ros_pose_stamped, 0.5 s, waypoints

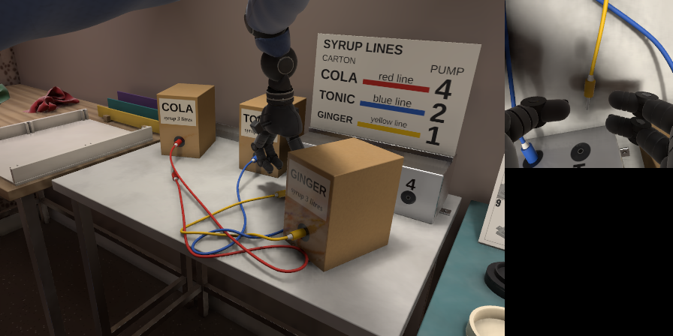R 843 25 914, 10 1 -99, -9 100 0, 40, tips 0 -32 159, 15 31 160, -15 30 160. Base. Camera 312 -643 1295, 51 76 -40, 84 -55 2
pose: {position: {x: 0.8435, y: 0.0247, z: 0.9144}, orientation: {x: -0.044, y: 0.998, z: 0.001, w: 0.052}}
gripper: {position: 0.0403}
thumb: {thumb_x: 0.0000, thumb_y: -0.0323, thumb_z: 0.1587}
index: {index_x: 0.0152, index_y: 0.0306, index_z: 0.1602}
middle: {middle_x: -0.0152, middle_y: 0.0304, middle_z: 0.1601}
base: {forward: 0.0000, left: 0.0000, turn_left: 0.000}

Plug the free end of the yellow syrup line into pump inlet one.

pose: {position: {x: 0.8413, y: 0.0247, z: 0.8999}, orientation: {x: -0.036, y: 0.998, z: 0.000, w: 0.052}}
gripper: {position: 0.0328}
thumb: {thumb_x: 0.0000, thumb_y: -0.0278, thumb_z: 0.1587}
index: {index_x: 0.0152, index_y: 0.0261, index_z: 0.1602}
middle: {middle_x: -0.0152, middle_y: 0.0259, middle_z: 0.1601}
